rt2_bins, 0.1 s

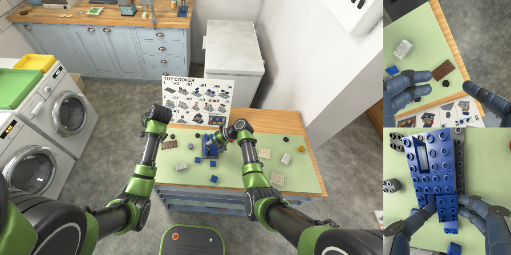R 563 -78 61, -2 19 -98, 6 -98 -19, 31, tips 0 -24 145, 12 24 146, -12 25 147. L 543 227 185, 0 0 -100, 49 87 0, 44, tips 0 31 129, 12 -30 130, -12 -30 131. Base. Camera 106 7 932, 56 5 -83, 9 -100 0

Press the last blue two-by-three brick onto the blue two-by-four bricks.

0 128 128 134 121 127 127 191 128 128 128 128 128 128 128 128 128 128 128 128 128 128 128 166 128 128 128 128 128 128 128 128 128 128 128 128
